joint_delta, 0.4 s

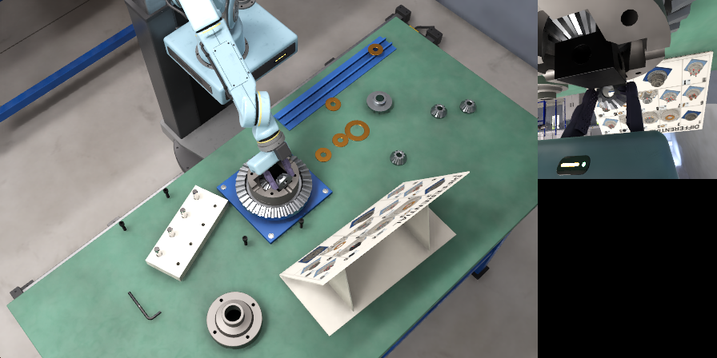R joints 51 32 33 111 -10 9 -21, 593 -203 115, 60 0 -80, 0 100 0, 44. Torso joints 487. Base. Camera 1175 -712 1453, -39 30 -87, 66 75 -4

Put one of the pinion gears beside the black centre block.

R495502495505502491503490
